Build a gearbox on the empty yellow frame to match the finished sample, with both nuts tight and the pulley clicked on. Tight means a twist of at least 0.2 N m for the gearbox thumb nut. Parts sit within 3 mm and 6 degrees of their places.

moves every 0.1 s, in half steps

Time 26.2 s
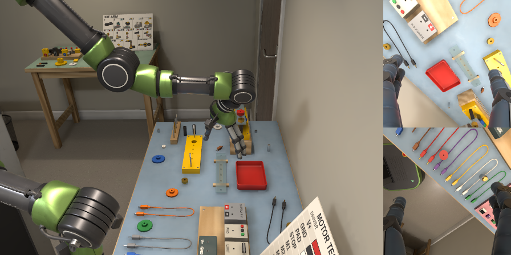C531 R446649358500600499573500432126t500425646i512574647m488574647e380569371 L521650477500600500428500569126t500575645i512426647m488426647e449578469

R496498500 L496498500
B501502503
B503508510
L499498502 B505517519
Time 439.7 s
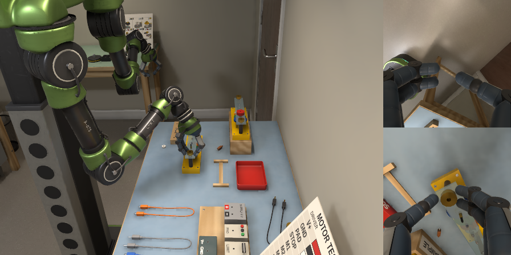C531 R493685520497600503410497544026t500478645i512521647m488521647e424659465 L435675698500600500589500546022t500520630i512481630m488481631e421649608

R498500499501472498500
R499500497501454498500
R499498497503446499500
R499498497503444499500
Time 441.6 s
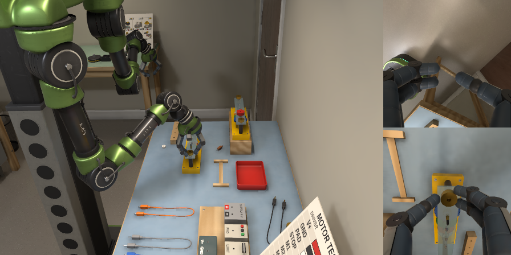C531 R493685520497600502400497493020t500481646i512518647m488519647e420660460 L435675698500600500589500546022t500520630i512481630m488481631e421649608

Rt500505500i500499500m500500499
R499500497t500502499i500497499m500498499
Rt500505498i500495498m500495498
Rt500506497i500493497m500493498
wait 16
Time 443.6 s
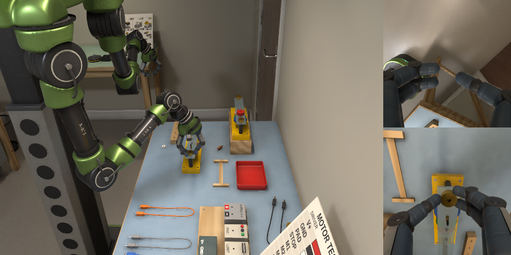C531 R493685520497600502400497493017t500483645i512517646m488518646e420660460 L435675698500600500589500546022t500520630i512481630m488481631e421649608

R498498499500510500500
R498498499500530500500
R498498499499546502500
R498498499497554501500
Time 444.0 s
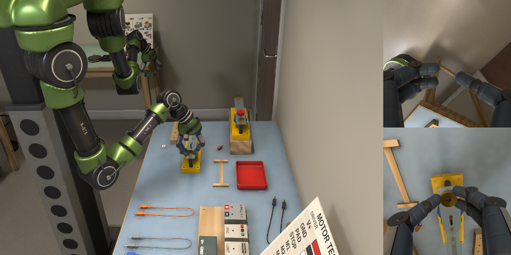C531 R493685520497600503401497511017t500483645i512516646m488518646e421659461 L435675698500600500589500546022t500520630i512481630m488481631e421649608

R500498500497556501500
R500498500497558501500
R500498500500548500500
R500498500500530500500
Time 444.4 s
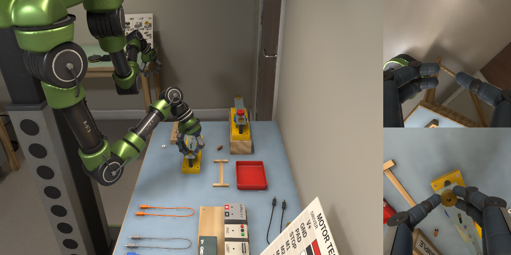C531 R493685520497600503409497541017t500483645i512517646m488518646e424659465 L435675698500600500589500546022t500520630i512481630m488481631e421649608

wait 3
R498500499t500504499i500495499m500496499
Rt500501500i500498500m500499500
Rt500499500i500501500m500501500
Rt500498500i500502500m500502500
Rt500498500i500503500m500502500
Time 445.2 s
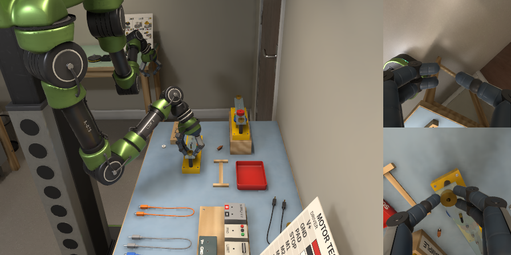C531 R493685520497600503410497544021t500481645i512519647m488519646e424659465 L435675698500600500589500546022t500520630i512481630m488481631e421649608

Rm500502500
R499498497m500501500
R499498497t500499500
hold
Rt500499500
Rt500499500i500501500
Rt500499500
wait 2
R498500499500490500500
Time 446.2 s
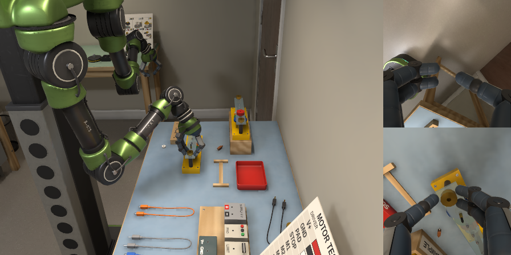C531 R493685520497600503410497544025t500478645i512521647m488520647e424659465 L435675698500600500589500546022t500520630i512481630m488481631e421649608

R498500499501472498500
R499500497503454499500
R499498497503446499500
R499498497503442499500
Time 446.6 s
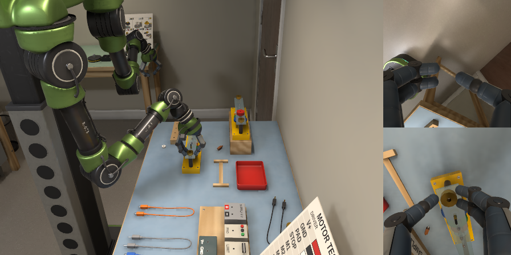C531 R493685520497600503402496519025t500478645i512521647m488520647e422659463 L435675698500600500589500546022t500520630i512481630m488481631e421649608

R498498499503442499500
R498498499503452499500
hold
R499500497
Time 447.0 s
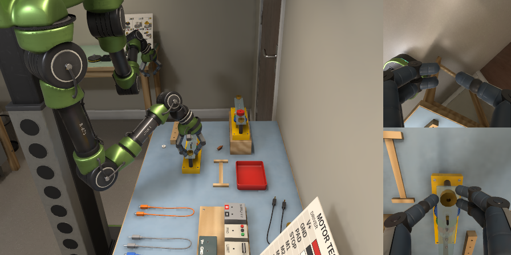C531 R493685520496600503400497494025t500478645i512521647m488520647e420660460 L435675698500600500589500546022t500520630i512481630m488481631e421649608

R499500497501498498500
hold
hold
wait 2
Rt500505500i500494500m500495500
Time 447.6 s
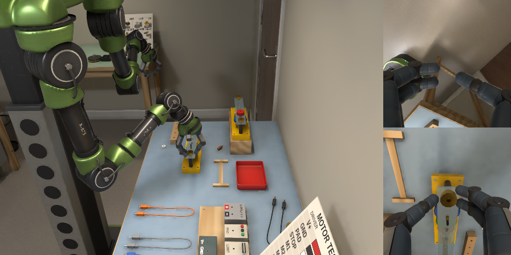C531 R493685520497600503400497493025t500478645i512521647m488520647e420660459 L435675698500600500589500546022t500520630i512481630m488481631e421649608

hold
Ri500494500m500495500
Rt500501500i500498500m500499500
Rt500503499i500496499m500497499
Rt500506498i500494498m500494498
hold
Rt500507498i500494498m500494498
Rm500494498
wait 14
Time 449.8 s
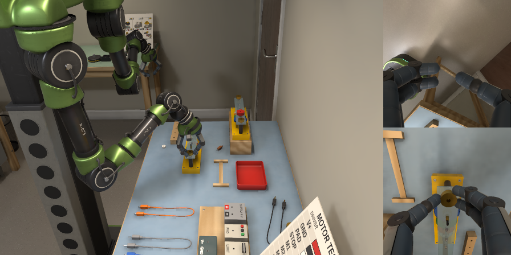C531 R493685520497600503400497493017t500483645i512516647m488518647e420660459 L435675698500600500589500546022t500520630i512481630m488481631e421649608

R499498497500510500500
R499498497499528502500
R498498499497544501500
R498500499497554501500
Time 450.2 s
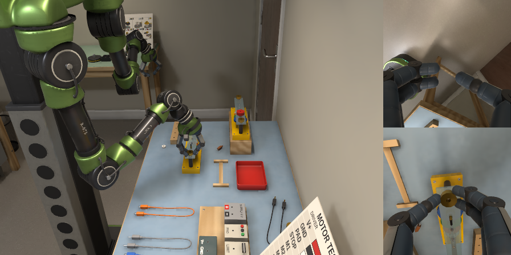C531 R493685520497600503401497511017t500483645i512516647m488518647e421659461 L435675698500600500589500546022t500520630i512481630m488481631e421649608

R498500499498558499500
R500498500498558499500
R500498500498548499500
hold
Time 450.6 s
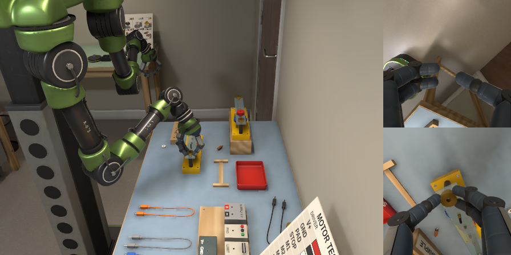C531 R493685520498600502409497541017t500483645i512516647m488518647e424659465 L435675698500600500589500546022t500520630i512481630m488481631e421649608

R500498500500512500500
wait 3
R498500499t500503499i500497499m500497499
Rt500501500i500499500m500499500
Rt500498500i500502500m500502500
Rt500497500i500503500m500503500
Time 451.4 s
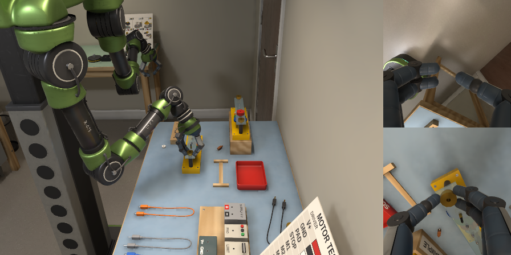C531 R493685520498600503410497544020t500481646i512518647m488519647e424659465 L435675698500600500589500546022t500520630i512481630m488481631e421649608

Rt500497500i500504500m500504500
Rm500502500
R499498497
hold
Ri500500499
hold
hold
Rt500499500
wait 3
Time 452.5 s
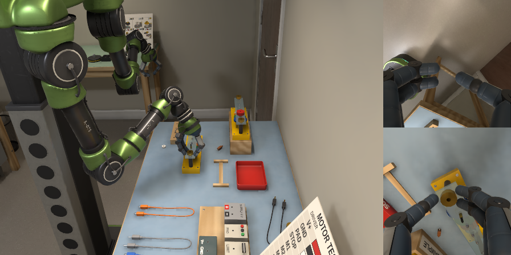C531 R493685520498600503410497544026t500478646i512521647m488521647e424659465 L435675698500600500589500546022t500520630i512481630m488481631e421649608

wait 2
R498500499500490500500
R498500499500472500500
R499500497501454498500
R499498497503446499500
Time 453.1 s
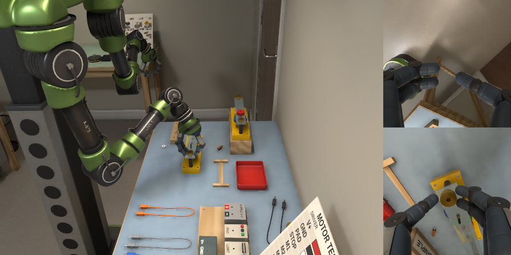C531 R493685520497600502405497531026t500478646i512521647m488521647e423659464 L435675698500600500589500546022t500520630i512481630m488481631e421649608

R499498497503444497500
R498498499503442499500
R498498499503452499500
hold
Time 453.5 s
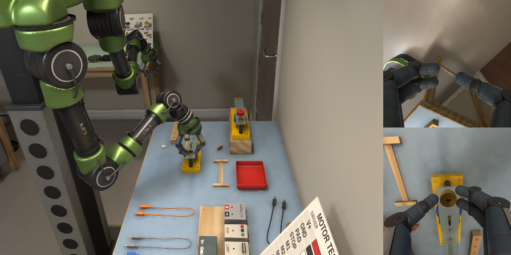C531 R493685520497600502400497498026t500478646i512521647m488521647e420660460 L435675698500600500589500546022t500520630i512481630m488481631e421649608

R499500497
hold
hold
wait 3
Rt500506500i500495500m500494500
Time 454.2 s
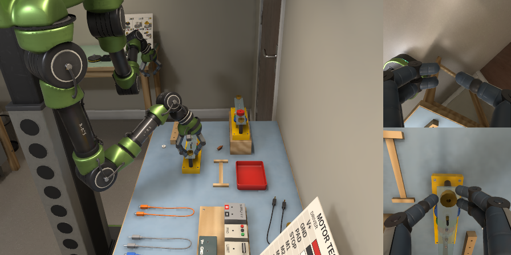C531 R493685520497600503400497493026t500478646i512521647m488521647e420660459 L435675698500600500589500546022t500520630i512481630m488481631e421649608

hold
Rt500506500i500495500m500494500
Rt500501500i500495500m500499499
Rt500504498i500498499m500496498
Rt500507497i500496498m500494497
Rm500494498
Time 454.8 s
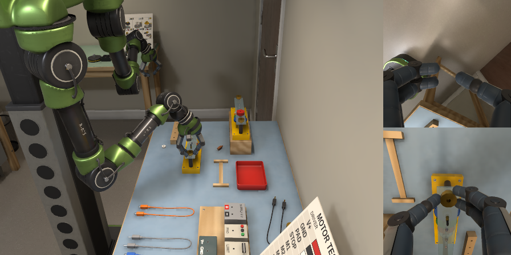C531 R493685520497600503400497494017t500483645i512517646m488518647e420660459 L435675698500600500589500546022t500520630i512481630m488481631e421649608

Rt500505498i500497499
Rm500495499
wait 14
R500498500500510500500
R500498500498528499500
R498498499498544499500
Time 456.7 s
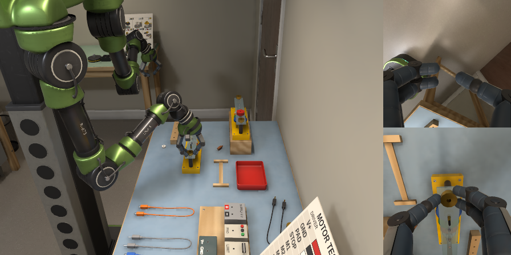C531 R493685520497600503400497503018t500483645i512517647m488518647e420660460 L435675698500600500589500546022t500520630i512481630m488481631e421649608

R498498499498554499500
R498498499499558502500t500506498i500496498m500494498
R500498500499558502500m500493498
R500498500497548501500t500507498i500495499
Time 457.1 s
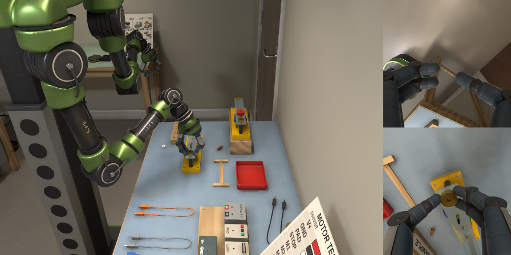C531 R493685520497600503407497536017t500483645i512517646m488518647e423659464 L435675698500600500589500546022t500520630i512481630m488481631e421649608

R500498500498528499500i500495499
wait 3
R498500499t500505499i500496499m500495499
Rt500502500i500499500m500498500
Rt500499500i500501500m500501500
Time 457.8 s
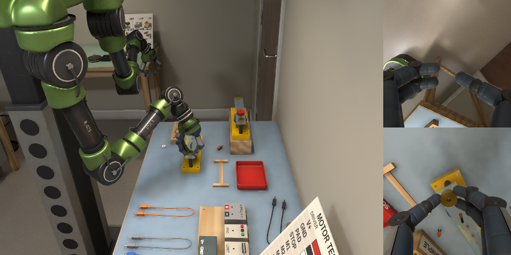C531 R493685520498600502410497544019t500482646i512518647m488519647e424659465 L435675698500600500589500546022t500520630i512481630m488481631e421649608

Rt500498500i500502500m500502500
Rt500497500i500504500m500504500
hold
R499498497i500502500
Rt500499500m500500499
hold
Rt500499500
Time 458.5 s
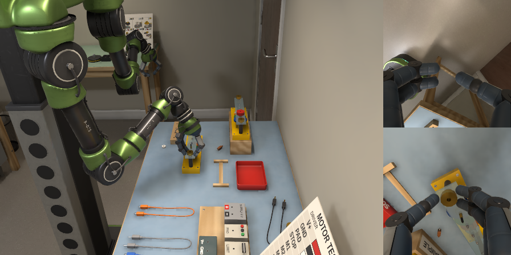C531 R493685520498600502410497543026t500478646i512521647m488521646e424659465 L435675698500600500589500546022t500520630i512481630m488481631e421649608

hold
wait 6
R498500499500490500500
R498500499500472500500
R499500497503454499500
